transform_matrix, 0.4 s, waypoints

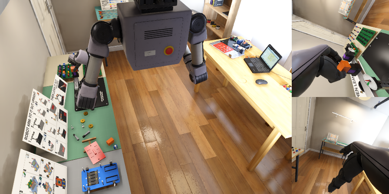R 473 -277 1246, 43 27 -86, 90 -22 38, 96, tips 15 -12 123, 26 105 124, 5 106 125, -16 106 122, -40 102 103. L 399 435 1139, 15 50 -85, -99 0 -17, 20, tips 15 -29 124, 22 -65 125, 5 -65 125, -12 -42 56, -28 -39 51. Base. Camera -835 262 1947, 70 -19 -69, -27 -96 0
right matrix: 0.090 0.897 0.432 0.473 0.937 -0.223 0.268 -0.277 0.337 0.381 -0.861 1.246; gripper: 0.096; thumb: 0.015 -0.012 0.123; index: 0.026 0.105 0.124; middle: 0.005 0.106 0.125; ring: -0.016 0.106 0.122; little: -0.040 0.102 0.103
left matrix: 0.082 -0.985 0.152 0.399 -0.867 0.005 0.498 0.435 -0.491 -0.172 -0.854 1.139; gripper: 0.020; thumb: 0.015 -0.029 0.124; index: 0.022 -0.065 0.125; middle: 0.005 -0.065 0.125; ring: -0.012 -0.042 0.056; little: -0.028 -0.039 0.051
base: 0.000 0.000 0.000

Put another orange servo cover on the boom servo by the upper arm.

right matrix: 0.090 0.897 0.432 0.474 0.937 -0.223 0.268 -0.277 0.337 0.381 -0.861 1.247
left matrix: 0.066 -0.983 0.169 0.399 -0.855 0.031 0.517 0.435 -0.514 -0.179 -0.839 1.133; gripper: 0.006; thumb: 0.018 -0.053 0.116; index: 0.021 -0.053 0.121; middle: 0.005 -0.053 0.120; little: -0.027 -0.039 0.051
base: 0.000 0.000 -0.001
